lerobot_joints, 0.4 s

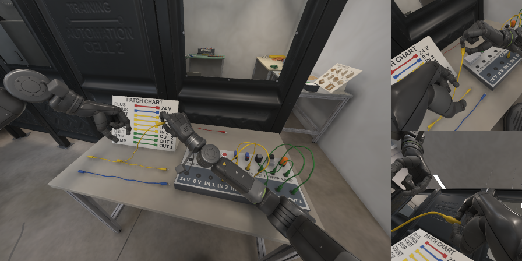R joints 47 13 -53 99 -59 -9 96, 534 132 1100, 66 73 -20, 8 20 98, 1, tips 17 34 106, 19 56 108, 7 45 63, -10 43 56, -22 42 51. L joints 92 68 -66 103 109 -74 12, 448 251 1102, -20 -29 -94, -85 53 2, 17, tips 15 -24 124, 15 -69 125, 7 -43 74, -10 -40 66, -21 -39 59. Torso joints 279. Base. Head 0 34. Camera 107 2 1383, 79 0 -61, 0 -100 0
{"right_j1.pos": 46.9, "right_j2.pos": 13.3, "right_j3.pos": -52.9, "right_j4.pos": 99.1, "right_j5.pos": -59.4, "right_j6.pos": -9.3, "right_j7.pos": 95.9, "right_grip.pos": 1, "right_thumb_x.pos": 17.2, "right_thumb_y.pos": 34.4, "right_thumb_z.pos": 106.3, "right_index_x.pos": 18.5, "right_index_y.pos": 55.5, "right_index_z.pos": 108.4, "right_middle_x.pos": 6.7, "right_middle_y.pos": 45.3, "right_middle_z.pos": 62.8, "right_ring_x.pos": -9.8, "right_ring_y.pos": 42.7, "right_ring_z.pos": 56.3, "right_little_x.pos": -22.1, "right_little_y.pos": 42.2, "right_little_z.pos": 51.2, "left_j1.pos": 92.1, "left_j2.pos": 67.8, "left_j3.pos": -66.1, "left_j4.pos": 102.6, "left_j5.pos": 109.2, "left_j6.pos": -74.4, "left_j7.pos": 11.8, "left_grip.pos": 18, "left_thumb_x.pos": 14.8, "left_thumb_y.pos": -24.2, "left_thumb_z.pos": 124.0, "left_index_x.pos": 15.0, "left_index_y.pos": -69.1, "left_index_z.pos": 124.9, "left_middle_x.pos": 6.6, "left_middle_y.pos": -43.2, "left_middle_z.pos": 74.1, "left_ring_x.pos": -9.8, "left_ring_y.pos": -39.9, "left_ring_z.pos": 65.9, "left_little_x.pos": -21.5, "left_little_y.pos": -38.8, "left_little_z.pos": 59.2, "t1.pos": 279.0, "forward.pos": 0.0, "left.pos": 0.0, "turn_left.pos": 0.0, "pan.pos": -0.1, "tilt.pos": 34.5}

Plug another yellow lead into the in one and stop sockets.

{"right_j1.pos": 31.8, "right_j2.pos": -11.2, "right_j3.pos": -21.3, "right_j4.pos": 92.4, "right_j5.pos": -63.9, "right_j6.pos": 29.3, "right_j7.pos": 66.1, "right_grip.pos": 0, "right_thumb_x.pos": 19.2, "right_thumb_y.pos": 49.4, "right_thumb_z.pos": 97.9, "right_index_x.pos": 21.9, "right_index_y.pos": 41.1, "right_index_z.pos": 98.9, "right_middle_x.pos": 6.7, "right_middle_y.pos": 44.9, "right_middle_z.pos": 63.6, "right_ring_x.pos": -9.8, "right_ring_y.pos": 42.8, "right_ring_z.pos": 56.1, "right_little_x.pos": -21.6, "right_little_y.pos": 41.8, "right_little_z.pos": 51.5, "left_j1.pos": 92.1, "left_j2.pos": 67.6, "left_j3.pos": -66.1, "left_j4.pos": 102.6, "left_j5.pos": 109.1, "left_j6.pos": -74.4, "left_j7.pos": 11.9, "left_grip.pos": 17, "left_thumb_x.pos": 14.9, "left_thumb_y.pos": -24.1, "left_thumb_z.pos": 124.0, "left_index_x.pos": 14.9, "left_index_y.pos": -69.2, "left_index_z.pos": 124.9, "left_middle_x.pos": 6.6, "left_middle_y.pos": -43.2, "left_middle_z.pos": 74.2, "left_ring_x.pos": -9.8, "left_ring_y.pos": -39.9, "left_ring_z.pos": 65.6, "left_little_x.pos": -21.4, "left_little_y.pos": -38.8, "left_little_z.pos": 59.4, "t1.pos": 279.6, "forward.pos": 0.0, "left.pos": 0.1, "turn_left.pos": 0.0, "pan.pos": -0.2, "tilt.pos": 34.5}
